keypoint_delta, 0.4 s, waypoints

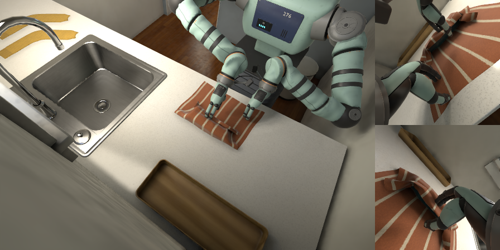R 105 648 432, -10 99 -14, -58 -17 -80, 48, tips 12 9 105, 18 69 105, 4 70 105. L 257 684 458, 0 100 0, 58 0 81, 42, tips 13 -11 105, 18 -64 105, 3 -67 105. Base. Camera 1606, 0 87 50, 100 0 0

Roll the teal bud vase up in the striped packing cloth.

R502521504503501503498499496t500500500i500500500m500500500 L501503501492501490504500508t500493499i500504500m500504499 B500500500
